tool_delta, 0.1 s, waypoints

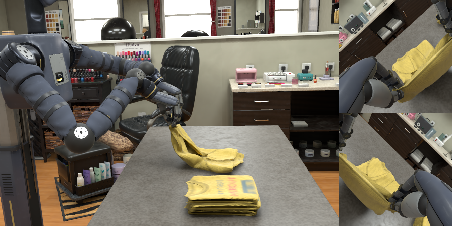R -8 348 1341, 11 99 8, 98 -12 18, 0, tips 10 43 124, 19 50 126, 2 54 128, -13 47 122, -28 49 109. L 4 349 1519, 10 99 -10, -94 12 33, 0, tips 16 -37 125, 20 -53 126, 4 -51 126, -13 -47 122, -28 -49 110. Base. Camera 543, -1 23 97, 100 4 0

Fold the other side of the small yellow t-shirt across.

R509472522502500500500t508524490i501486494m502488494r500500500l500500500 L501528521500500499499t502474489i500515495m501507497r500499500l500500500 B499500500
